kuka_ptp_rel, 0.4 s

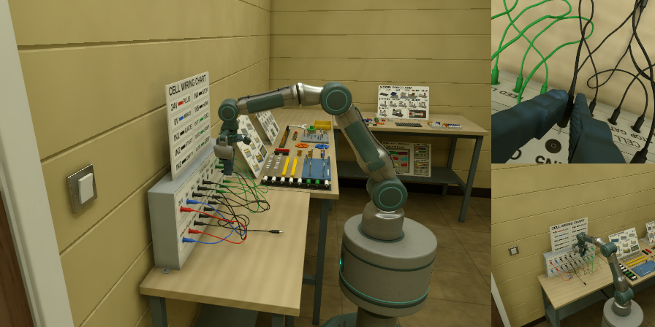R joints -13 26 77 -4 74 6, 624 122 202, 6 -6 -100, -15 99 -7, 9. Torso joints 28. Base. Camera 124 1365 716, 30 -89 -34, -95 -32 0

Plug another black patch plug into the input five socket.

PTP_REL {A1 0.16, A2 1.82, A3 -2.63, A4 0.08, A5 0.90, A6 0.20}
GRIP(4.7)
